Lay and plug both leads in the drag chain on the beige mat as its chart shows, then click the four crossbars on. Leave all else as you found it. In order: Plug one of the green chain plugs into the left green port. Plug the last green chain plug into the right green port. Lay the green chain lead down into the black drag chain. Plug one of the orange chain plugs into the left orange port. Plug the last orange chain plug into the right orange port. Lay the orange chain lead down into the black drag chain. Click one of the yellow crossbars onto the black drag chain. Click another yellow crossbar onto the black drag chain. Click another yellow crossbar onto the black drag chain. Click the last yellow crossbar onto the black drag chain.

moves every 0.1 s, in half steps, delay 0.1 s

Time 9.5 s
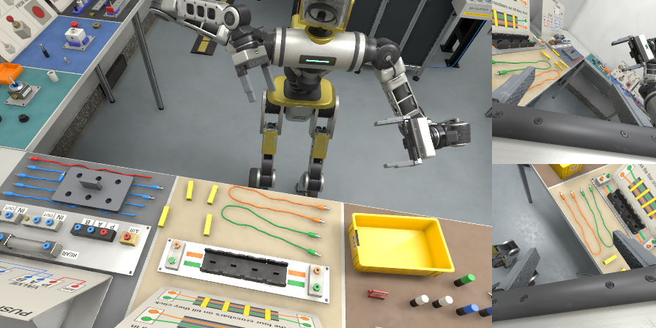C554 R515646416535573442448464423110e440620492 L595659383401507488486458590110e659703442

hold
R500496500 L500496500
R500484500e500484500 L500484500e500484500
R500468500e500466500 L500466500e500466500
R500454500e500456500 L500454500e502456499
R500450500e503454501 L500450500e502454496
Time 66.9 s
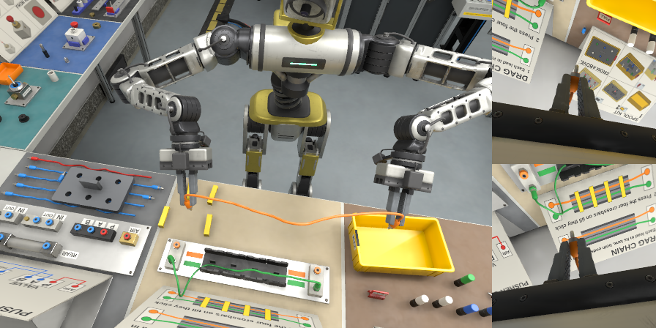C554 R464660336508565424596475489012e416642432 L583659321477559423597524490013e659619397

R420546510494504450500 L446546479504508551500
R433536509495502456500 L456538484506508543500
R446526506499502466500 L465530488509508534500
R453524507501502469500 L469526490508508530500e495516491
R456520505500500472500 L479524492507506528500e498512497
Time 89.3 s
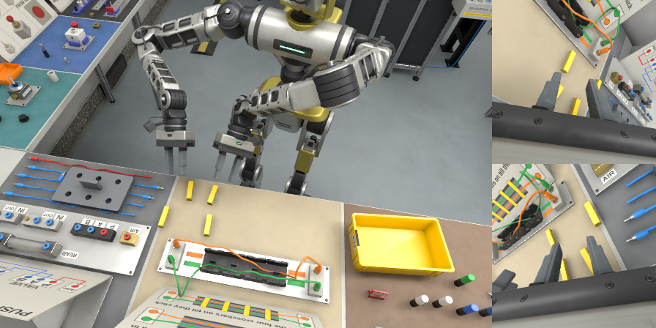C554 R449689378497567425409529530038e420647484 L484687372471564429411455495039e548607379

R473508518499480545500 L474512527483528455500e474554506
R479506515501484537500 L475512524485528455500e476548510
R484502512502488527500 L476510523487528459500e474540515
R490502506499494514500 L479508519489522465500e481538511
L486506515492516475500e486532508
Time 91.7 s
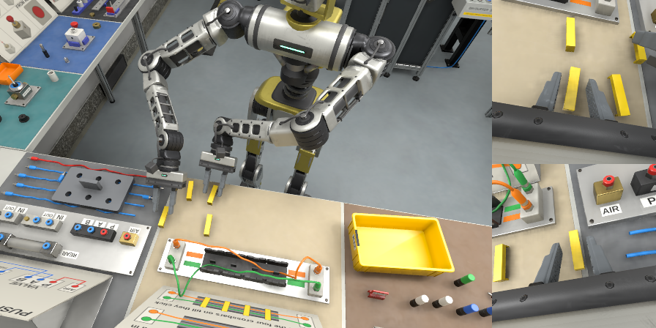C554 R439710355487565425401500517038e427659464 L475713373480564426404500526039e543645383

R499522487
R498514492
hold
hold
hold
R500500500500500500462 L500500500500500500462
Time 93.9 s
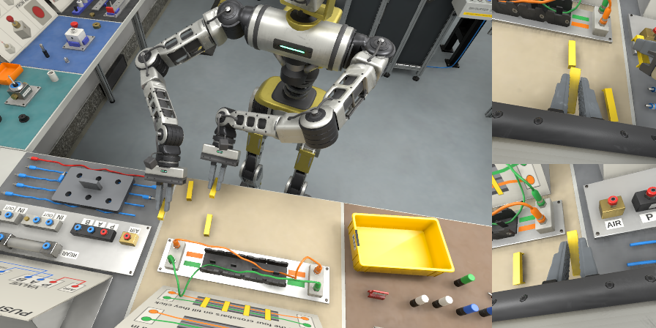C554 R445696353489564424401500514014e426653461 L481696369480564426403500526015e552633373

R591464493500488500500 L580476443500496500500
R594472494500486500500 L582484442499496498500e577468462
R595474495500486500500 L585486443499496498500
R592474495500486500500 L585484443500494500500
R589474494500488500500 L583484444
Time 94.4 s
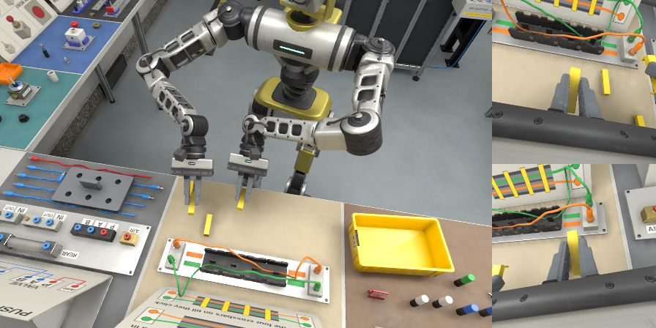C554 R470687351498564423400500502014e430654451 L504690353483564425403500522015e575625363

R577478497502490499500 L581484445500496500500
R561482497500490500500 L580484446
R540490497 L569486452500496500500
R518496499 L555490463
L535494477499498498500
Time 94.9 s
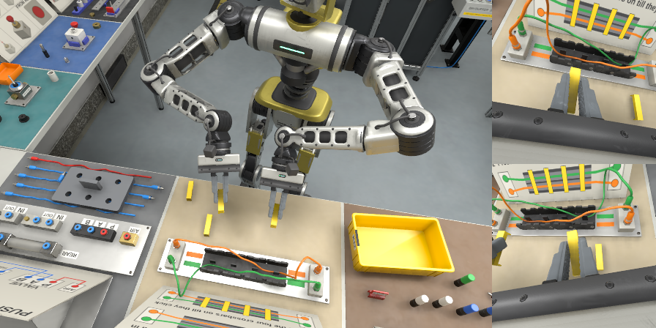C554 R486682350504564424400499494014e434654444 L525686339485564425402499519015e598621362

L516498491
hold
hold
hold
L495504475
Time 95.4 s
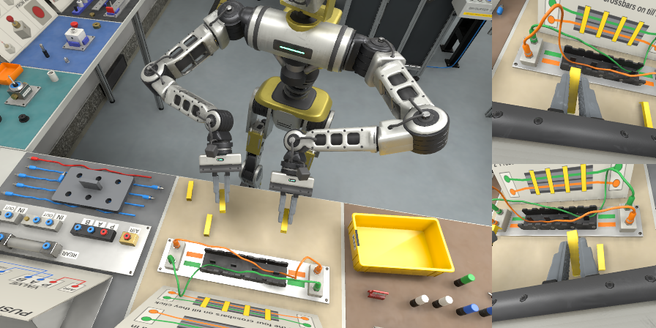C554 R486682350504564424400500494014e434654444 L528686337486564424402500518015e600621362

L490508451503500501500e497496499
L486512429
L484514414
L484520410
L483522412500500500500
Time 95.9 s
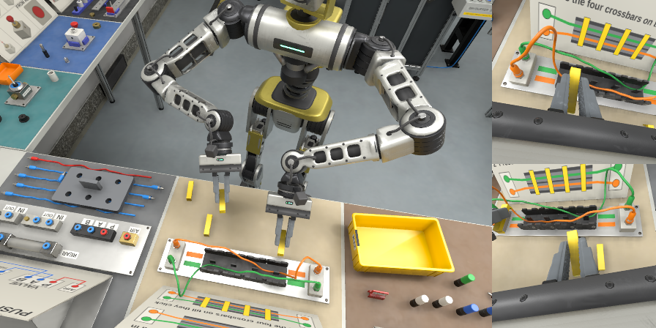C554 R486682350504564424400500495014e434653444 L524689317486565425402500518015e597622361

L487526431
L491528452
L495532475
L498534492
L500530504
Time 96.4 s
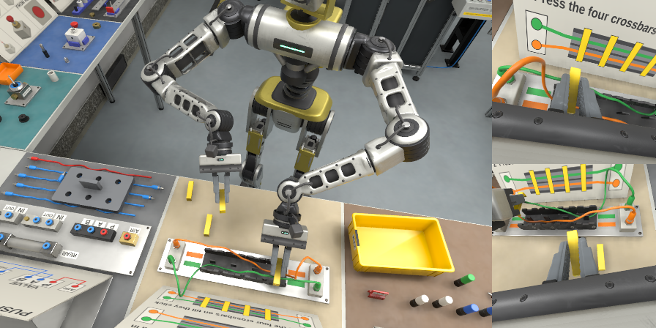C554 R486682350504564424400500494014e434653444 L522698305486565425402500518015e592628361

L501524509
L503522512
L503522512
L502520508
L500518504
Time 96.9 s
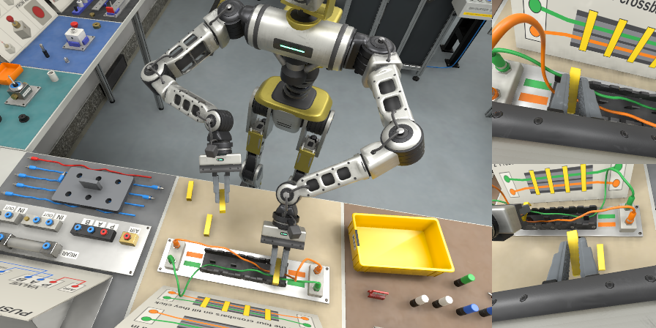C554 R486682350504564424400500494014e434653444 L523704308486565425402500518015e591632361

L499514503
L500514500
L500510500
hold
hold
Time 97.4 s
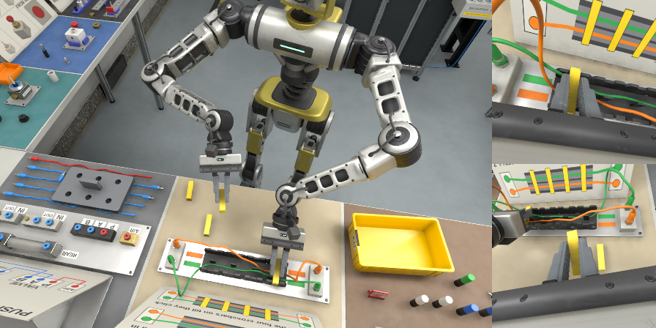C554 R486682350504564424400500494014e434653444 L523706308486565425402500518015e591633361

hold
L501508502503500501500e497496499
L502516503504500500500
R500500500 L503526505506500499500
L504532507508500498500
L504534507
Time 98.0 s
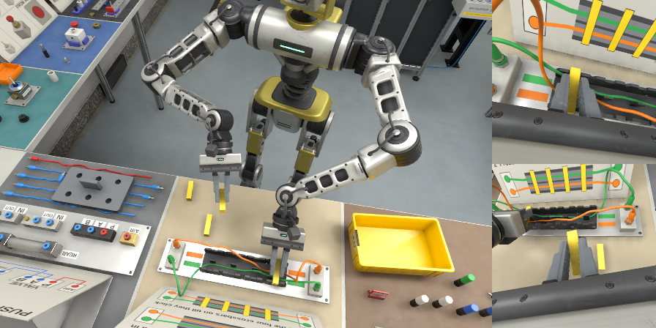C554 R486682351504564423400500494014e434653444 L523707308486565425402500518015e590633361

L503532505508500498500
L502524503506500499500
L499514503504500500500
L498506501503500501500
L497500499500500500500
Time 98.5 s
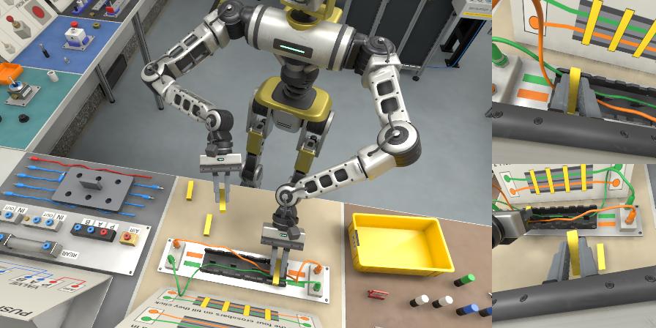C554 R486682350504564424400500494014e434653444 L523707308486564425402500518015e591633361

L497498499
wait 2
R497502495500504500500 L497498499501500502519
R495506491502510499500
R495510487502516499500
R494510485500520500500 L501496502
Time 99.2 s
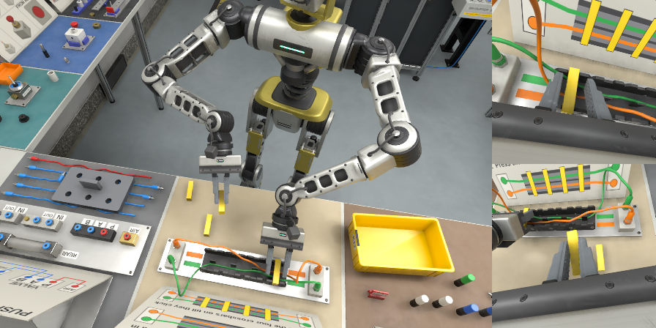C554 R486683349500565424400500500014e436654442 L522706308486564425402499518034e591633361

R494510485500520500500 L502478508
R493508488500518500500 L503456517
R494506490500514500500 L506432526
R497506490500512500500 L509420534
L514418543499502498500e533444504
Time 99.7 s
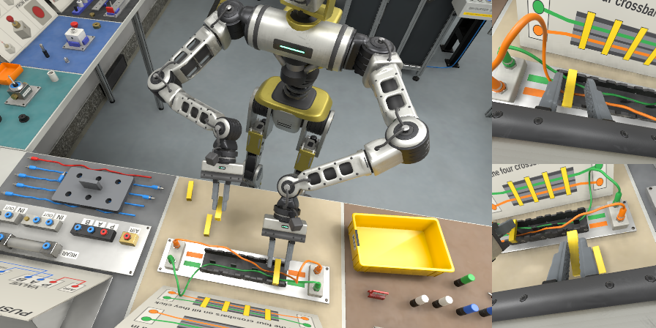C554 R484685345488565425401500516014e441656438 L524695313486564425402499518034e596625361

L522424550497506499500
L542446559496514500500
L557474566494520501500
L565494566492520502500
L561504561490520503500
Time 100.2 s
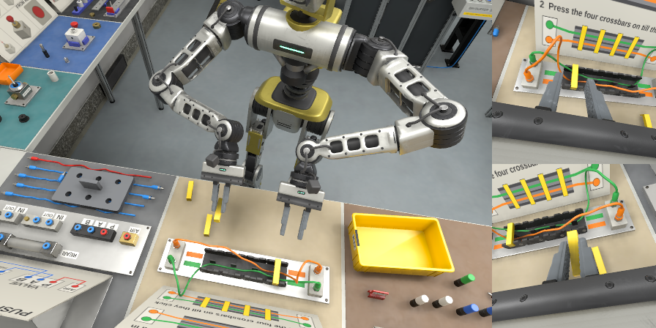C554 R484685345487565425402500518014e441657437 L534680329476561424404500530034e615618365

L551508551492518502500
L539508539494514501500e563528528
L522504522498508501500e542522520
hold
hold
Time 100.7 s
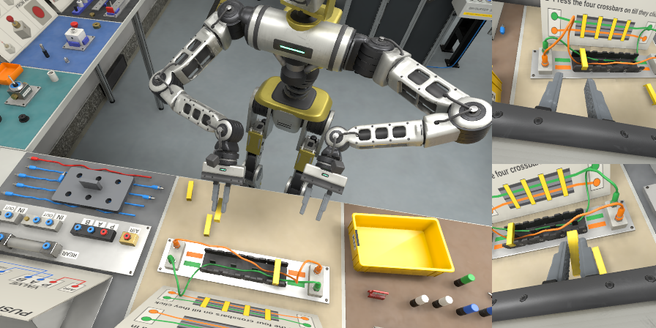C554 R484685345487565425402500518014e441656437 L545681339466556425409499541034e629623371

hold
R495504473
R490510443498502501500
R487516419
R487522410
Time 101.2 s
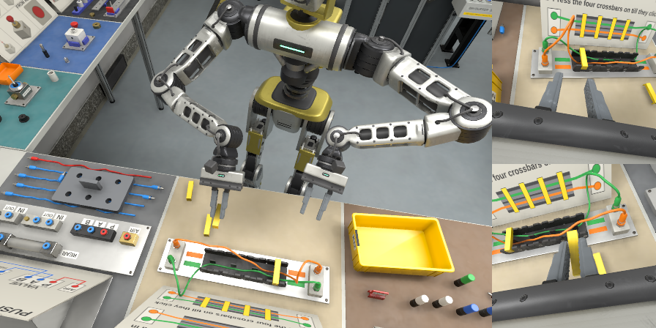C554 R482687337486565425402500519014e446656432 L545682339466557425409499541034e629623371

R486526420
R488530440
R494534466
R499536487
R498534492
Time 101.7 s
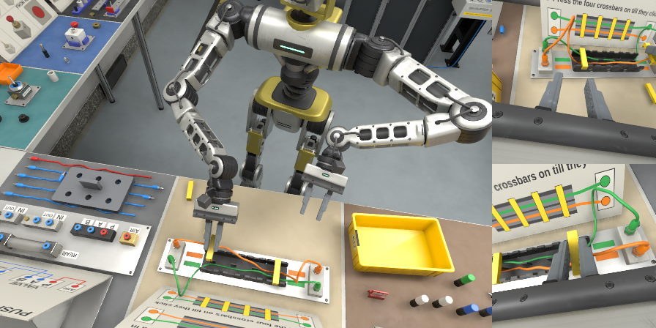C554 R479695321486565425402500519014e455656426 L545682339466557425409499541034e629623371

R497528490
R499524487
R499522487
R499520491
R499520494
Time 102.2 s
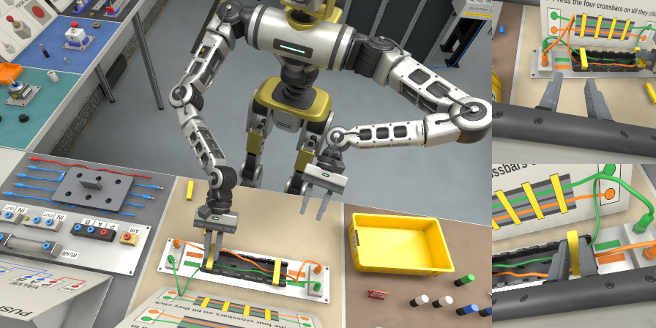C554 R479702317486565425402500519014e458658424 L545681339466557425409499541034e629623371

R498518497
R499516498
R500512500
hold
hold
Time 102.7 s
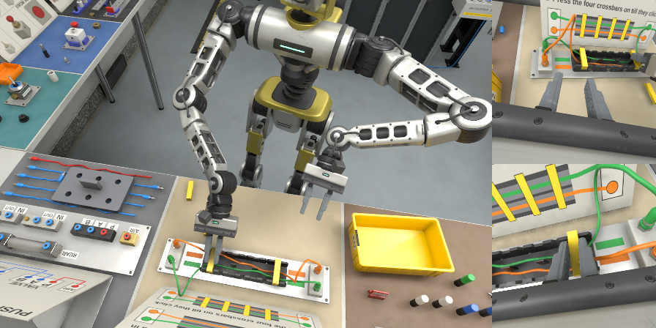C554 R479706317486565425402500518014e460659424 L545682339466557425409499541034e629623371

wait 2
R497508499502500499500
R497518502
R493528504504502500500
R491536505509504499500
R491536505
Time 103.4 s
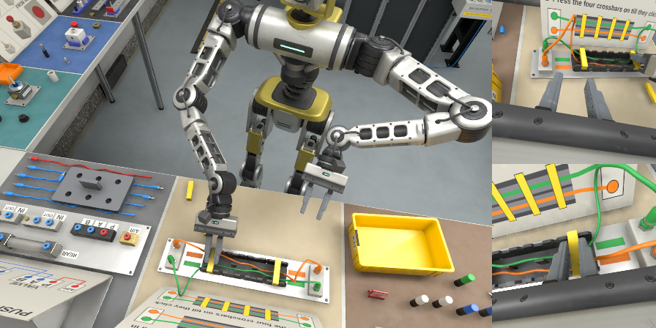C554 R479706317486564424402500518014e460660424 L545681340466556425409499541034e629622371

R491534505509502499500
R495524503506502499500
R496514500504500500500
R497506499503500501500
R499498498500500500500
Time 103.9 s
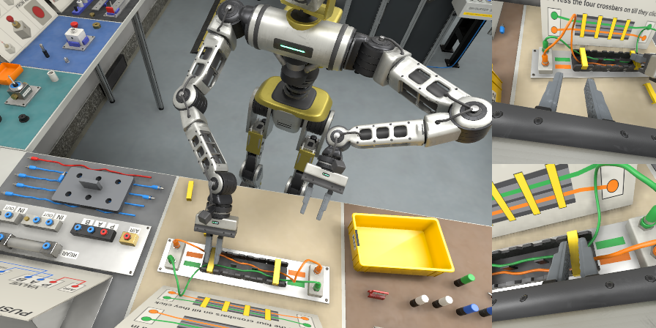C554 R479706317486564424402500518014e460660424 L545682339466557425409499541034e629623371

R501496497
hold
hold
R500500500500500500500
hold
hold
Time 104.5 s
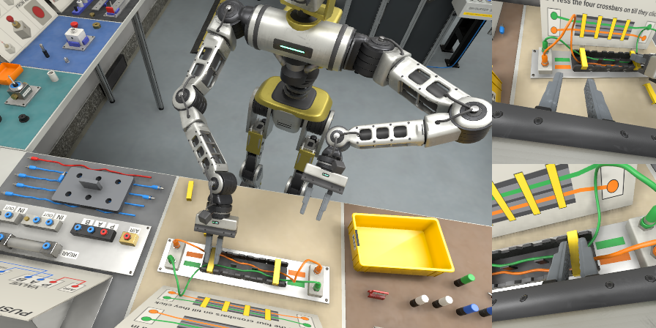C554 R479706317486564424402500518014e460660425 L545681339466557425409499541034e629623371

hold
R500500500502500499519 L500500500500500500504
hold
R500500500500500500500
hold
hold
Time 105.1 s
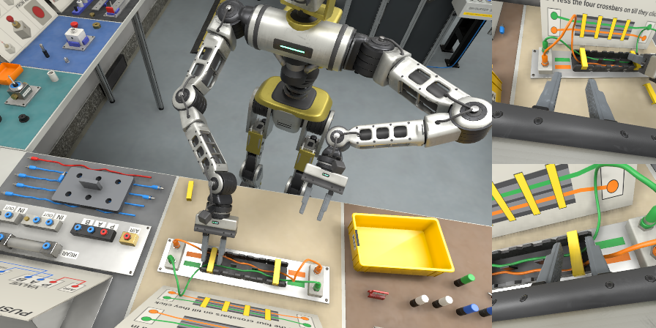C554 R479706317486564424402500518033e460660425 L545681339466557425409499541038e629623371

hold
R500500500
R501482506
R504458514
R504434523
R506422529
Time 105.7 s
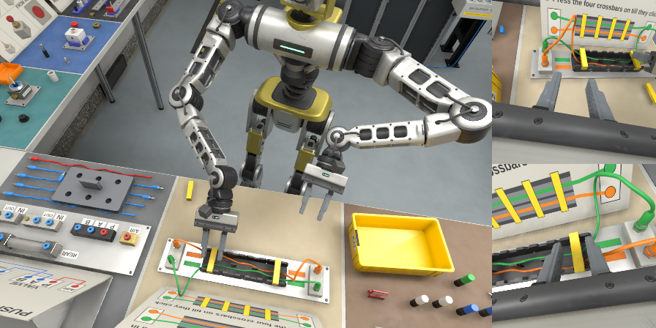C554 R480698320486564424402500518033e455657426 L545681339466557425409499541038e629623371

R503418540
R498422552500498500500
R485446569500496500500
R472476583502494499500 L498500501
R464500588502494499500 L477504504502498499500
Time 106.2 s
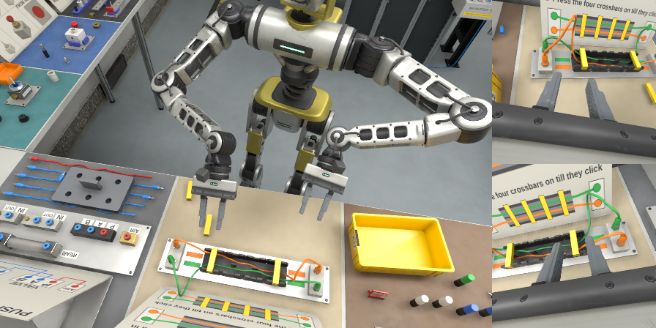C554 R477681337488564424401500516033e440653436 L545681339466557425409499541038e629623371

R460514591500494500500 L451506508503494498500
R458520590500494500500 L427508510505490497500
R459522589502492499500 L409510514505488497500
R460522591502492499500 L399512518507488496500
R460522591500494500500 L396512520508486498500
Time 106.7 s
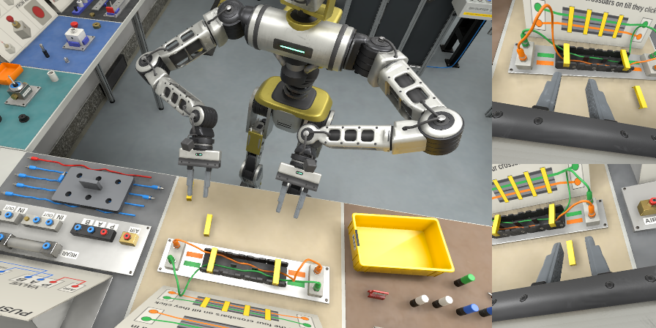C554 R466686361493564423400500509033e426652460 L524684342474561425406500533038e602624362

R461520588500494500500 L394512521508486498500e372512496
R462518582501492502500 L394512521508488498500e375512508
R469516569 L394512521508488498500
R478512553500496500500 L396512520509488499500
R488508530 L397512519509488499500
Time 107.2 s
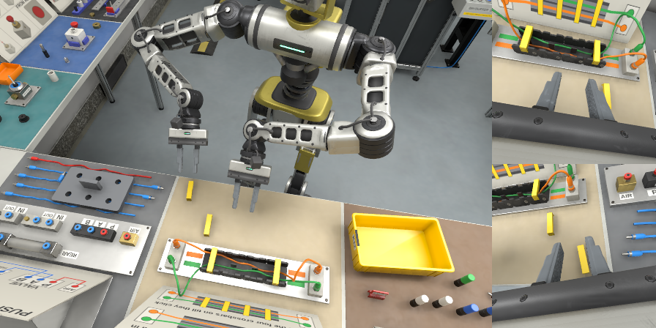C554 R458690382497564423400500504033e420646484 L495687348485567428402500520038e568629365

R494504510 L399512518509488499500
L414510516506490499500
L434506511504494500500
L464504505503496501500
L488500500
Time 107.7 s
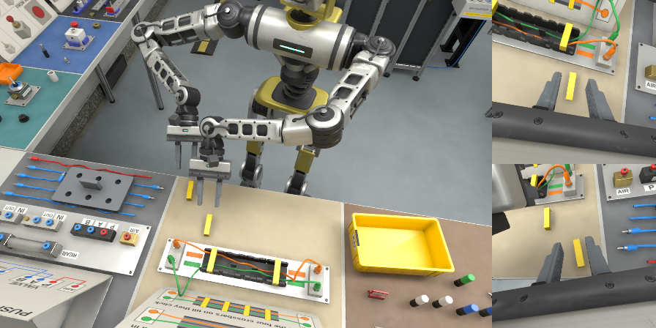C554 R457691383497564423400500504033e420646486 L474690352492572431401500511038e548634377

hold
hold
hold
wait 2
R498500501
hold
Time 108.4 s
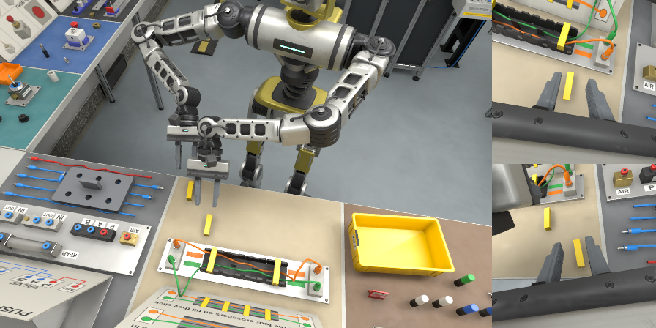C554 R457691383497564423400500504033e420646486 L474690352492572431401500511038e548634377

hold
hold
R501520497502500499500 L498520497
R503542494 L498542492
R506558490500498500500 L498562489
R505566488500498500500 L497568488500498500500
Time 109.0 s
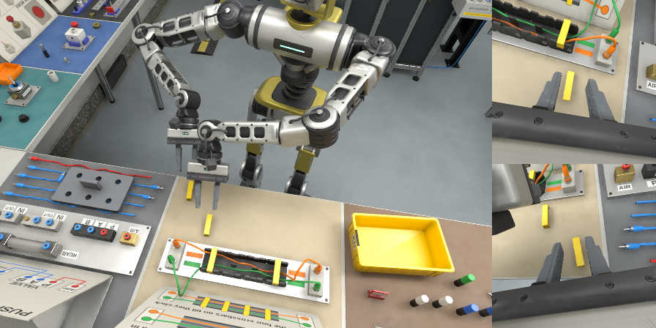C554 R457697382497564423400500504033e421649484 L474696351492572431401500511038e547638378

R502560487 L497560488
R500548488 L498548489
R500534488 L498536489
R500526488 L498528489
R499522487 L500522488
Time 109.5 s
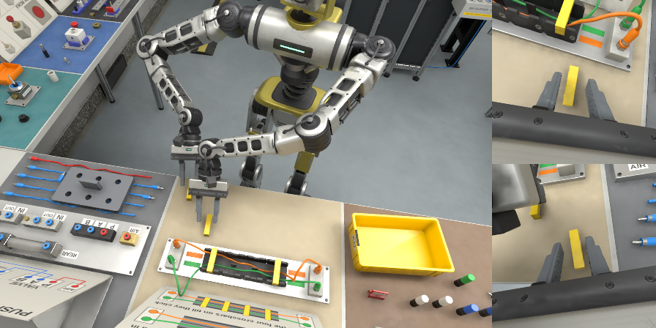C554 R457710379498564423400500503033e423656480 L473710347493572431401500510038e545646382

R500520488 L500522488
R500512493
L499504498
hold
hold
